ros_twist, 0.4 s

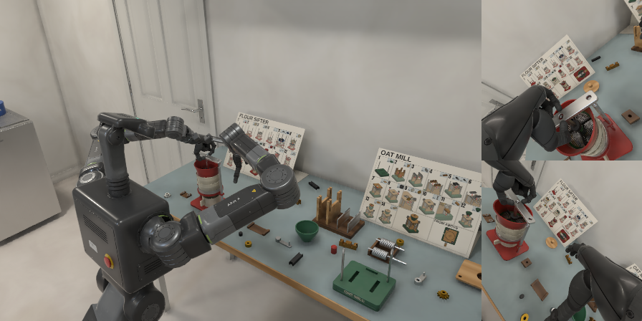R 489 -25 272, -2 1 -100, 91 42 -1, 96, tips 13 -27 114, 21 122 114, 4 122 115, -13 123 111, -29 119 91. L 529 224 242, 14 -3 -99, -99 -1 -14, 11, tips 16 -27 108, 18 -63 108, 6 -45 62, -10 -43 56, -22 -42 51. Base. Camera -407 -965 991, 61 64 -46, 70 -71 -6

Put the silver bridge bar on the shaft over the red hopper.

right_twist: {linear: {x: 0.000, y: 0.000, z: 0.000}, angular: {x: 0.00, y: 0.00, z: 0.00}}
right_gripper: {position: 0.096}
right_thumb: {thumb_x: 0.000, thumb_y: 0.000, thumb_z: 0.000}
right_index: {index_x: 0.000, index_y: 0.000, index_z: 0.000}
right_middle: {middle_x: 0.000, middle_y: 0.000, middle_z: 0.000}
right_ring: {ring_x: 0.000, ring_y: 0.000, ring_z: 0.000}
right_little: {little_x: 0.000, little_y: 0.000, little_z: 0.000}
left_twist: {linear: {x: -0.002, y: 0.001, z: -0.018}, angular: {x: 0.00, y: 0.00, z: 0.00}}
left_gripper: {position: 0.000}
left_thumb: {thumb_x: 0.000, thumb_y: 0.000, thumb_z: 0.000}
left_index: {index_x: 0.000, index_y: 0.000, index_z: 0.000}
left_middle: {middle_x: 0.000, middle_y: 0.000, middle_z: 0.000}
left_ring: {ring_x: 0.000, ring_y: 0.000, ring_z: 0.000}
left_little: {little_x: 0.000, little_y: 0.000, little_z: 0.000}
cmd_vel: {linear: {x: 0.000, y: 0.000}, angular: {z: 0.000}}
